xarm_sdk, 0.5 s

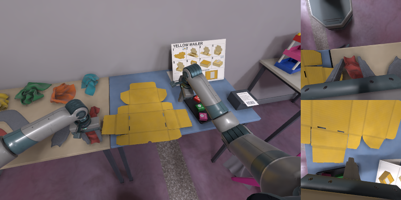R 699 -332 857, 24 -2 -97, 97 -9 24, 0. L 569 198 792, 0 0 -100, -3 100 0, 55. Base. Camera 133 -17 1514, 67 -15 -73, -21 -98 0
right.set_servo_cartesian([699.5, -331.5, 857.2, 166.1, 0.1, 84.6])
right.set_gripper_position(0)
left.set_servo_cartesian([569.5, 198.2, 792.1, -179.9, -0.1, -178.1])
left.set_gripper_position(368)
base.move(0.0, 0.0, 0.0)

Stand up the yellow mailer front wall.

right.set_servo_cartesian([700.1, -331.2, 856.9, 166.2, 0.1, 84.6])
right.set_gripper_position(2)
left.set_servo_cartesian([569.5, 198.3, 791.0, -179.9, -0.1, -178.2])
left.set_gripper_position(301)
